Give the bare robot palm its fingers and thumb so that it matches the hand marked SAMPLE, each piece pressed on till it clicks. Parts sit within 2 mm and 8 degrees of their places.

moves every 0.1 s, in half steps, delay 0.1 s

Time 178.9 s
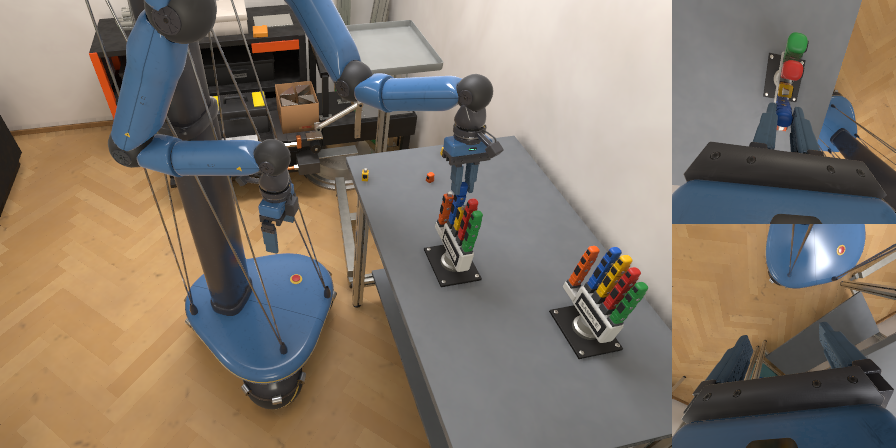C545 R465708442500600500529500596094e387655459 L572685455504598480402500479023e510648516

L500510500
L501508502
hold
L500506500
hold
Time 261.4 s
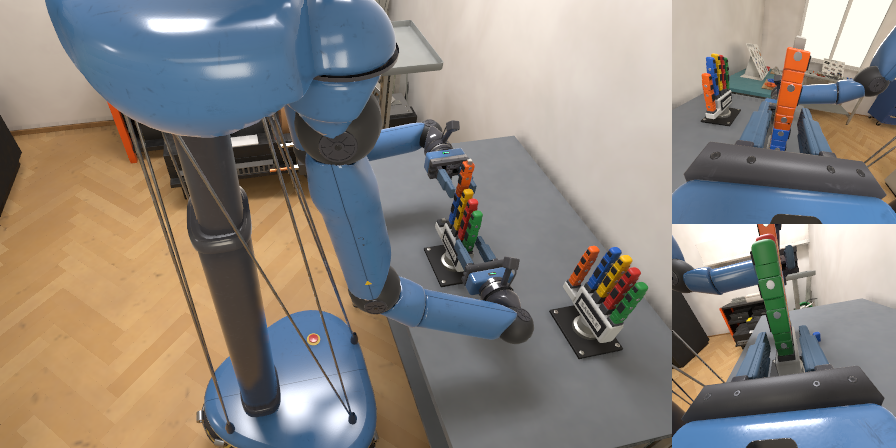C545 R576707437479500598598499521037e516675380 L573686455521500402402500479042e484677488

L499578504
L502578499
L503566495
L500546494
L500528494
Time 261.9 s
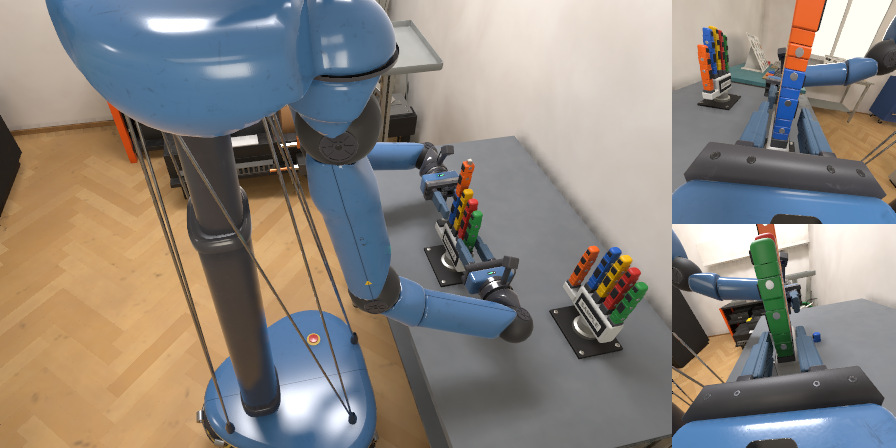C545 R577707437479500598598499521034e516675380 L573704454521500402402500479042e489676490

hold
hold
L498500501
hold
R500500500500500500466
hold
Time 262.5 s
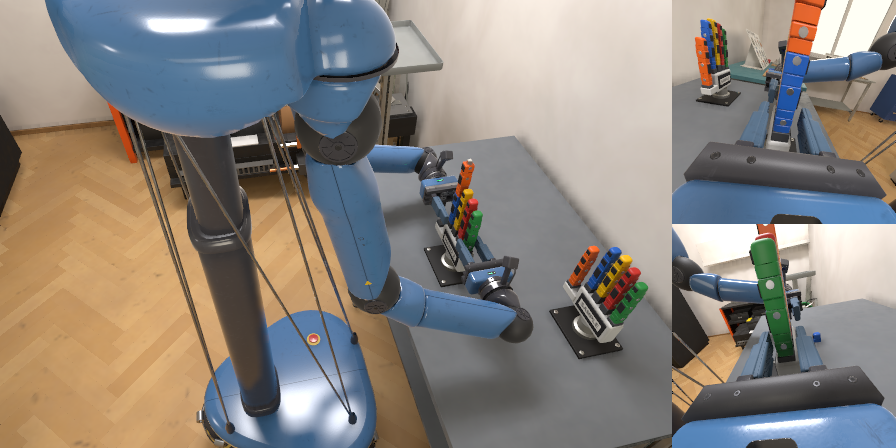C545 R576707437479500598598499521034e516675380 L573706454521500402402500479042e489676490

R498500501501500502500
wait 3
R500498500
R500496500
R500494500
hold
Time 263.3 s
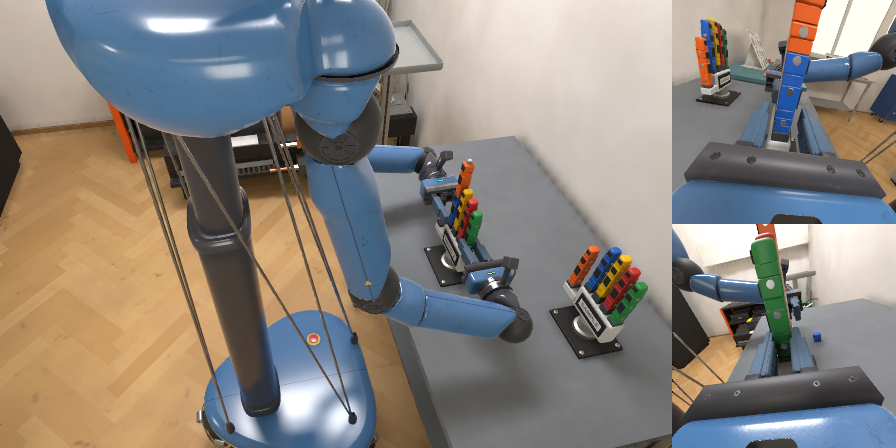C545 R576707437479500598598500521022e515676380 L573706454521500402402500479042e489676490

R500492500
hold
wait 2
R500490500
hold
hold
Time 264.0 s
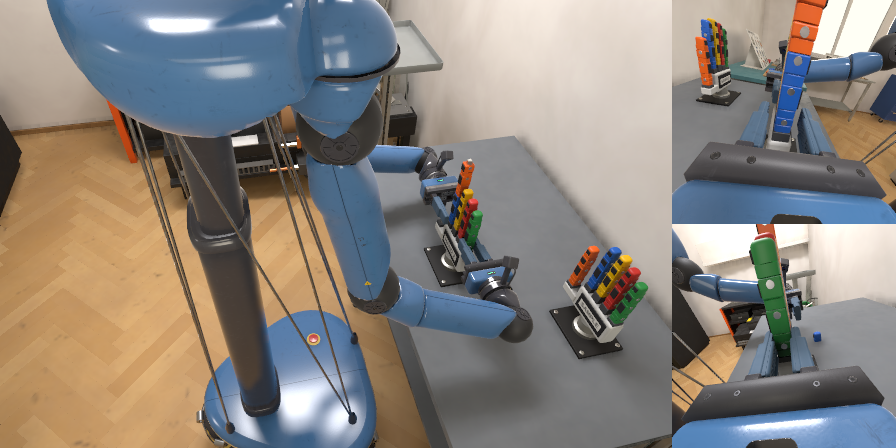C545 R576706437478500598598500522022e515676380 L573706454521500402402500479042e489676490

hold
R500504500498500501500
R500502500
hold
hold
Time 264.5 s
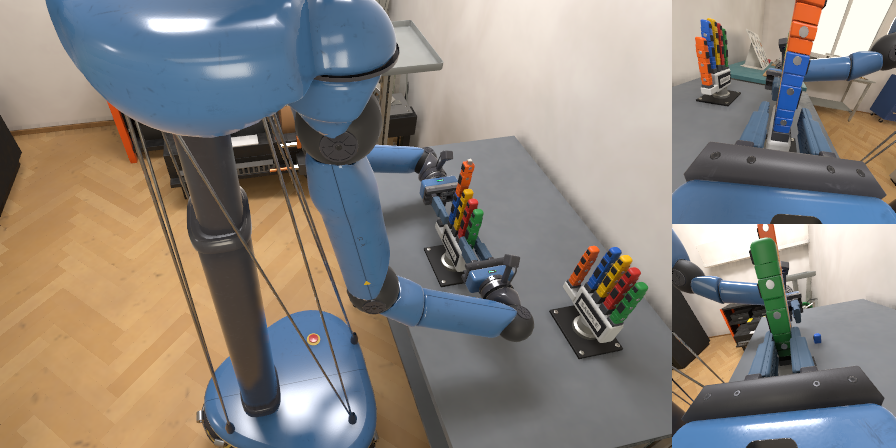C545 R576706437479500598598500521022e515676380 L573706454521500402402500479042e489676490

R500482500
R499458498
R501428489
R504400482
R502386485
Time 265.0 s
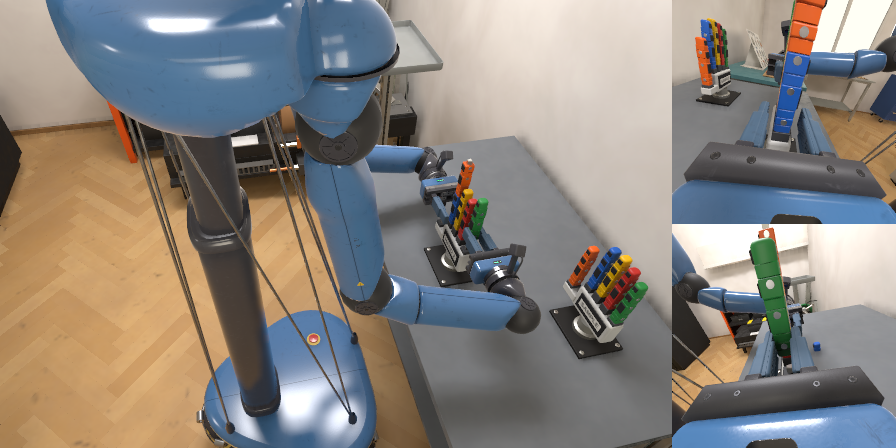C545 R577691435479501598598500521022e511676380 L573706454521500402402500479042e489676490

R500382492
R497382505
R494386524
R488406555
R484430581
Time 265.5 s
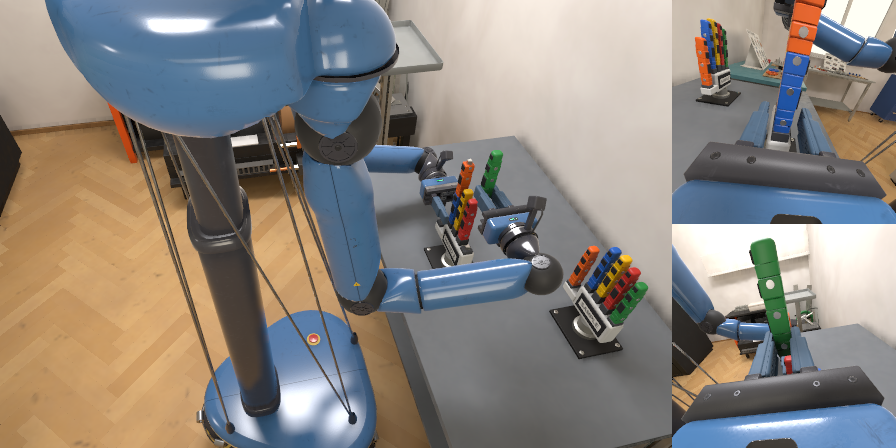C545 R576661440479501598598500521022e510676380 L573706454521500402402500479042e489676490

R481458586
R483482577
R488496557
R493500535
R498502515
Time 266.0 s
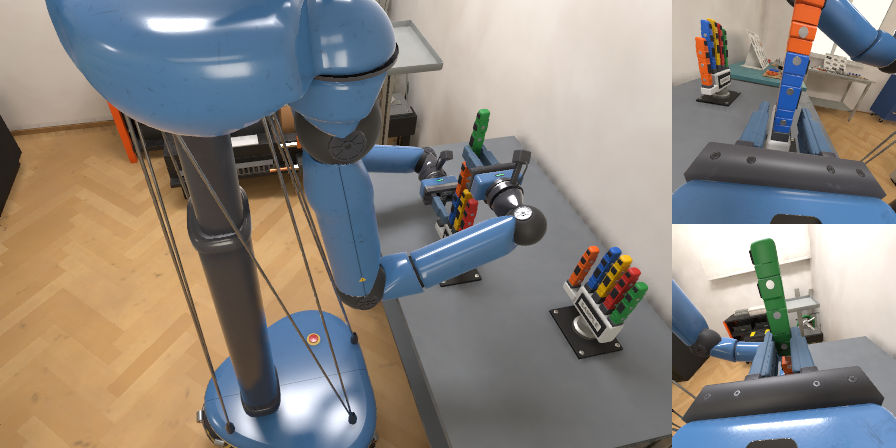C545 R572655458479500598598500521022e510676383 L573706454521500402402500479042e489676490

hold
hold
hold
hold
R500508500
R500516500
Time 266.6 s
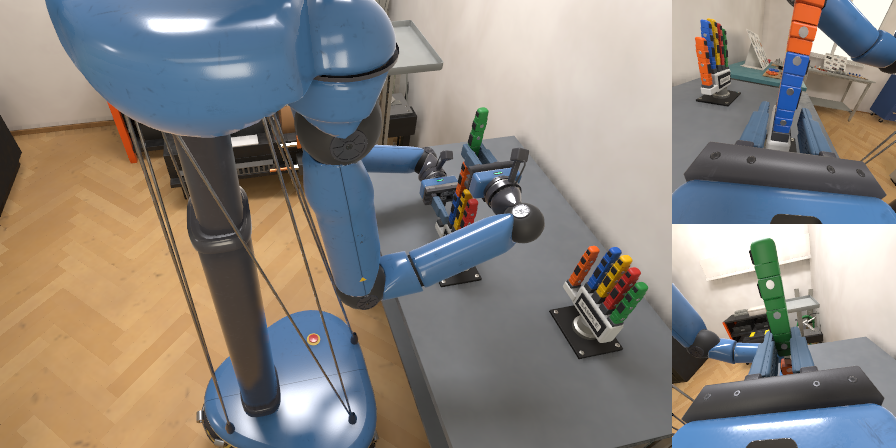C545 R572656459479500598598500521022e509676383 L573706454521500402402500479042e489676490

R501514502
R501508502
R499504502
R496504501
R498502499
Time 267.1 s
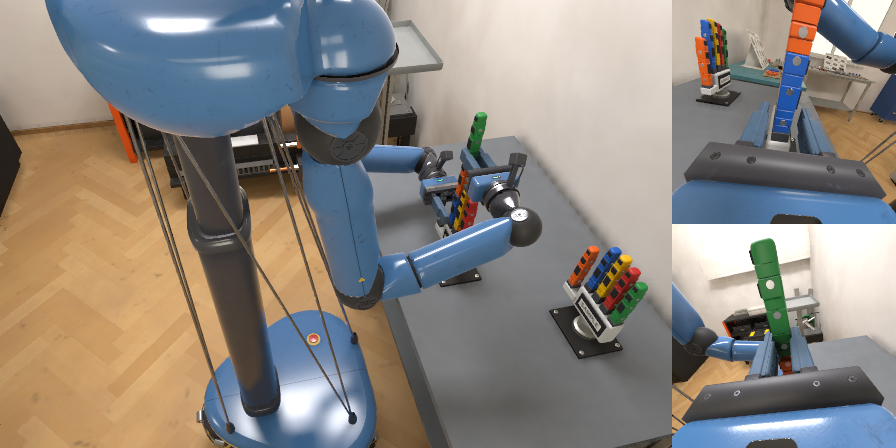C545 R572658459479500598598500521022e509677383 L573706454521500402402500479042e489676490

R501500496
R501506498
R501510502
R501508502
R500504500
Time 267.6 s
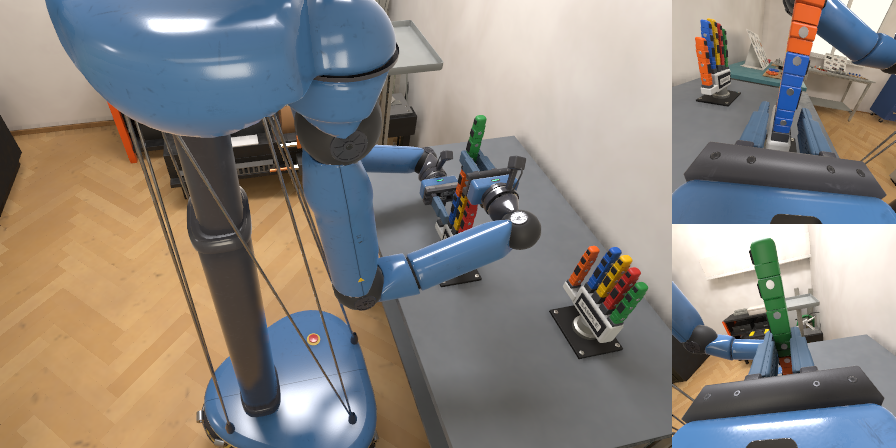C545 R572660459479500598598500521022e509677383 L573706454521500402402500479042e489676490

hold
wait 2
R500506500
R500510500
R500512500
R500516500
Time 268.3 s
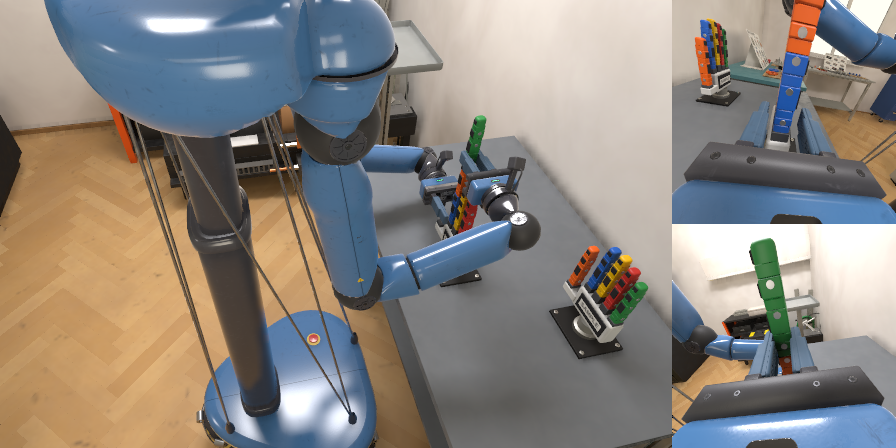C545 R572660459479499598598499521022e508677383 L572706454521500402402500479042e489676490

hold
hold
hold
R502508501
R502502501
R501498502
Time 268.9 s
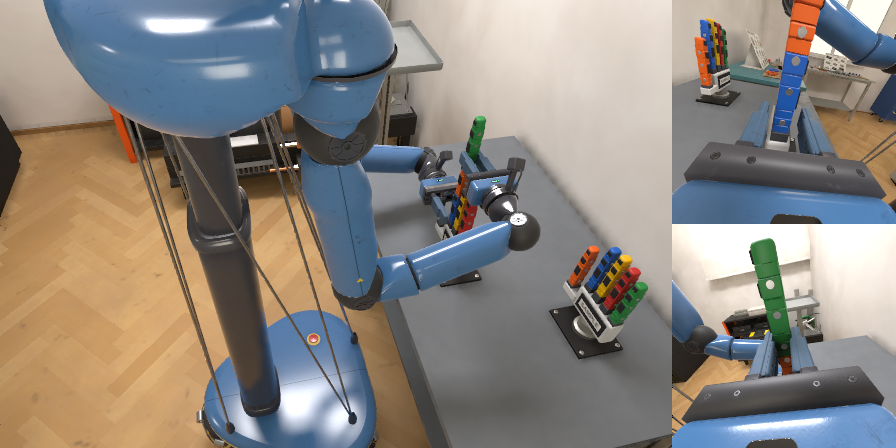C545 R572660459479500598598500521022e509677383 L573706454521500402402500479042e489676490

hold
R500496500
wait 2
R500498500
R500500500502500499520 L500500500
hold
